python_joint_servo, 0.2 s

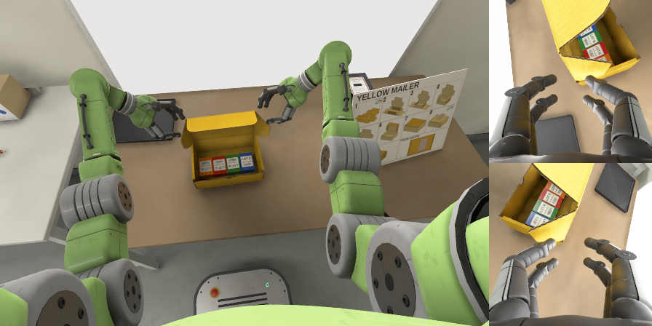R joints 13 23 50 26 82 -125 10, 630 -162 920, 6 61 -79, 88 35 34, 43, tips 18 -30 147, 18 29 146, -18 29 147, -18 -29 147. L joints 11 14 57 29 81 -123 13, 615 148 919, 9 -61 -79, -89 30 -33, 43, tips 18 30 147, 18 -29 147, -18 -29 147, -18 29 147. Torso joints 702. Base. Camera 102 -9 1531, 49 -7 -87, -13 -99 0
right.servo_j([0.218, 0.395, 0.866, 0.445, 1.433, -2.177, 0.170])
right.gripper.move(0.043)
right.move_thumb(0.018, -0.030, 0.147)
right.move_index(0.018, 0.029, 0.146)
right.move_middle(-0.018, 0.029, 0.147)
right.move_ring(-0.018, -0.029, 0.147)
left.servo_j([0.199, 0.247, 0.994, 0.499, 1.418, -2.153, 0.235])
left.gripper.move(0.043)
left.move_thumb(0.018, 0.030, 0.147)
left.move_index(0.018, -0.029, 0.147)
left.move_middle(-0.018, -0.029, 0.147)
left.move_ring(-0.018, 0.029, 0.147)
torso.move(0.702)
base.move(0.000, 0.000, 0.000)

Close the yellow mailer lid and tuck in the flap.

right.servo_j([0.217, 0.380, 0.876, 0.458, 1.427, -2.171, 0.170])
right.move_middle(-0.018, 0.030, 0.147)
left.servo_j([0.199, 0.238, 1.001, 0.504, 1.417, -2.152, 0.237])
left.move_thumb(0.018, 0.030, 0.146)
left.move_index(0.018, -0.028, 0.146)
